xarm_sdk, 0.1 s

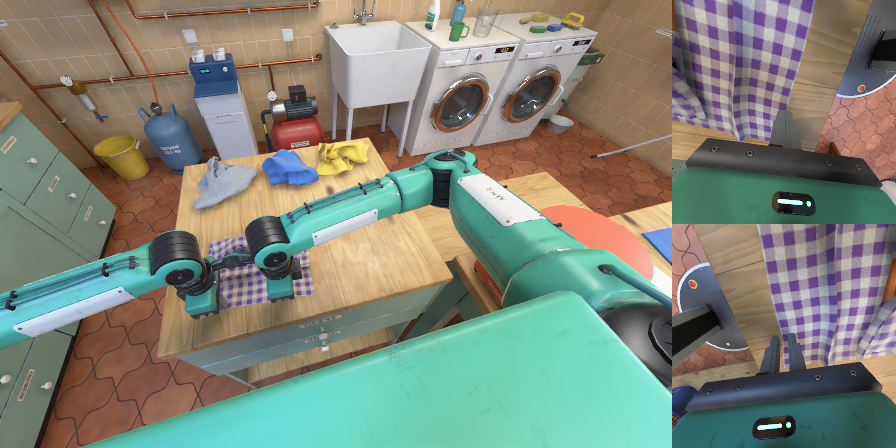R 406 21 846, 0 0 -100, 100 -9 0, 12. L 417 172 846, 0 -1 -100, -100 4 0, 0. Base. Camera 128 -20 1429, 60 -18 -78, -28 -96 0
right.set_servo_cartesian([405.9, 21.3, 846.3, -179.8, -0.1, 85.0])
right.set_gripper_position(95)
left.set_servo_cartesian([417.3, 172.1, 846.3, -179.9, -0.4, -92.2])
left.set_gripper_position(0)
base.move(0.0, 0.0, 0.0)

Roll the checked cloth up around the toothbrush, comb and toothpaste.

right.set_servo_cartesian([413.7, 20.6, 845.5, -179.8, -0.1, 85.0])
right.set_gripper_position(240)
left.set_servo_cartesian([425.3, 172.0, 845.8, -179.7, -0.3, -92.2])
left.set_gripper_position(240)
base.move(0.2, -0.1, 0.0)
